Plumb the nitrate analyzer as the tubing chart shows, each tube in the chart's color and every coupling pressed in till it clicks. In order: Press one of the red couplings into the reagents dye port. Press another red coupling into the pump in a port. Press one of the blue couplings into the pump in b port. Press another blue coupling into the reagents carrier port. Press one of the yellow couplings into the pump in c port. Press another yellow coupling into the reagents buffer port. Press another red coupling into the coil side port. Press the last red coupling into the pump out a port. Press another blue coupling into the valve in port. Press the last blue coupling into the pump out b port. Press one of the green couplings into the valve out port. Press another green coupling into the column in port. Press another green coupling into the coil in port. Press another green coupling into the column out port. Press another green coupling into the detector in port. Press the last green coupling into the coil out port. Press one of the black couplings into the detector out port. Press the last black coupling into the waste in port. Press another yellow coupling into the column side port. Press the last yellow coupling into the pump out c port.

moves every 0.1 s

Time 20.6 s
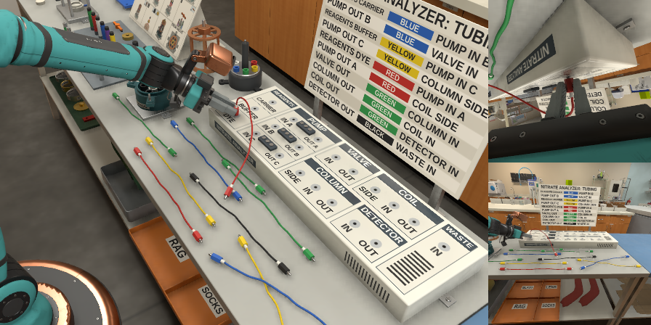C541 R495673506587549491511500599013

R499490498
R499491498
R500494499
R500496500
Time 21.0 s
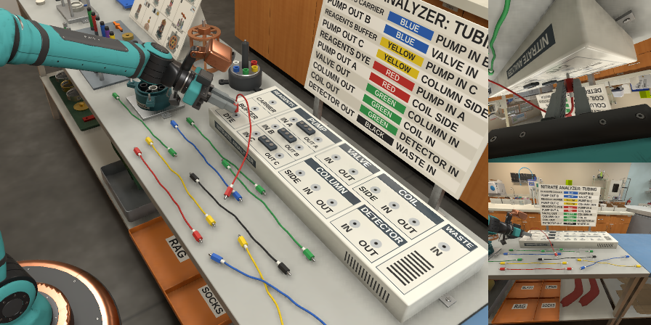C541 R495671506587549490511500599013

hold
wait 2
R500500499
R500501498
R500502498
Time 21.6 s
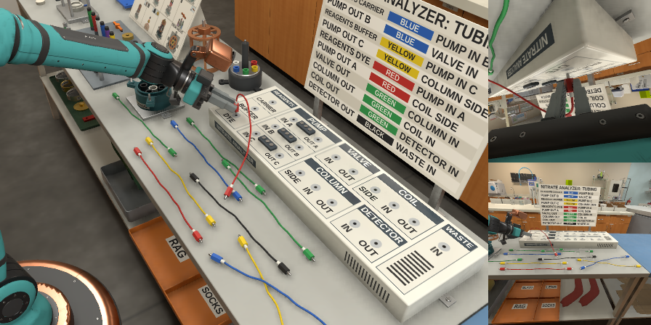C541 R495671506587549490511500599013

R499503499
R499504500
R499504500
R499504500
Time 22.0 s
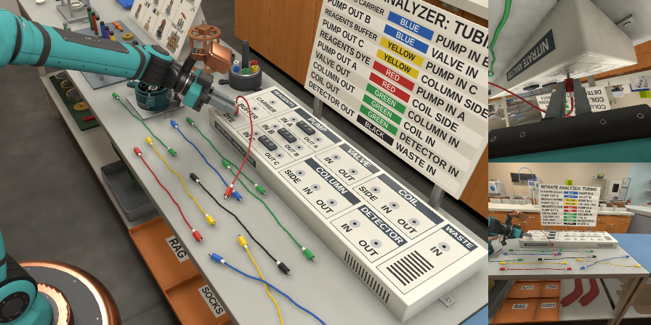C541 R495672506587548490511500599013

R499504499
R499504499
R500504499
hold
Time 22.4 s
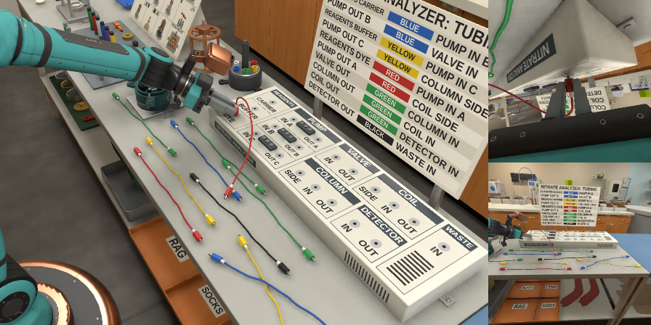C541 R495673506587548490511500599013

hold
hold
R500503498
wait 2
R500502498
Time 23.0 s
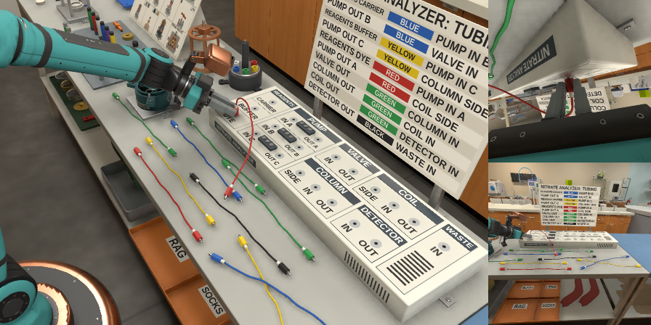C541 R495674506587548491511500599013

hold
hold
R500502498
R500503498
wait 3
R500503498
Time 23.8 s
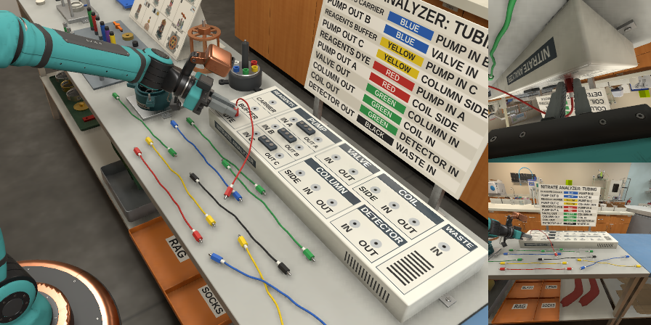C541 R495674506587548491511500599013

R500504498
R500504498
hold
hold
R500506498
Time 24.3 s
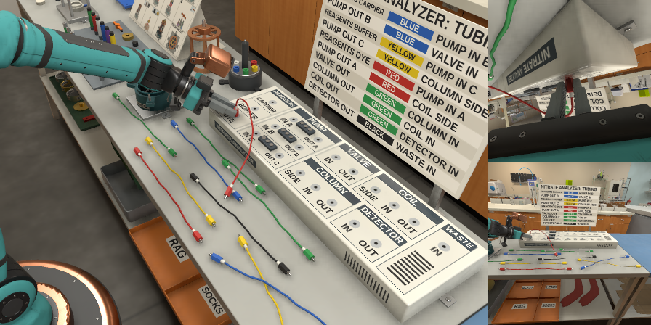C541 R495675506588547491511500599013

R499507498
hold
R499507498
hold
hold
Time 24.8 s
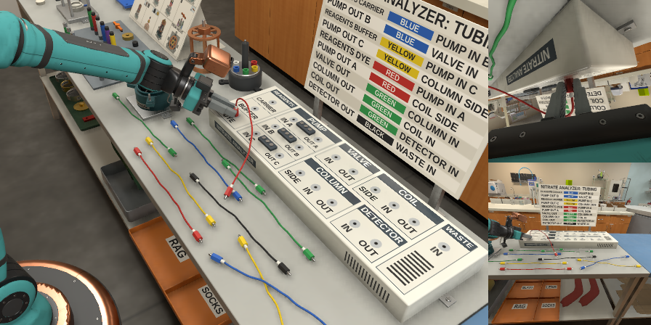C541 R495675506588546491511500599013

R499506498
R499504498
R499502498
R499500498
R499498498
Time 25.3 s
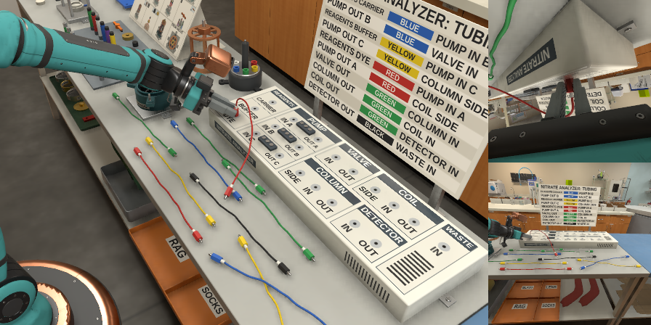C541 R495675506587548490511500599013

R499497499
hold
hold
R499496499
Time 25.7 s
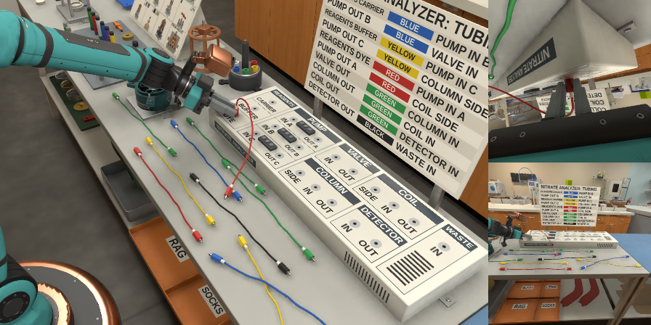C541 R495675506587549490511500599013

hold
hold
R499495498
hold
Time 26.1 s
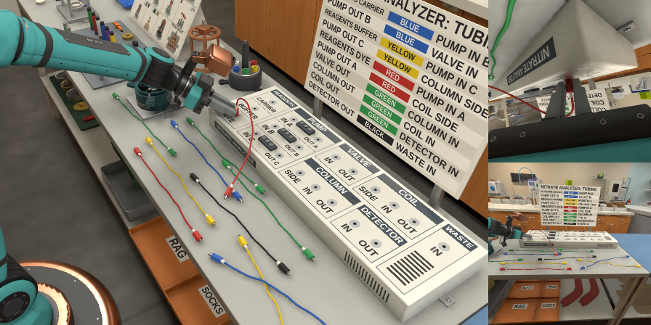C541 R495674506587549491511500599013

hold
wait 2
R498495499
R498493499
R498491499
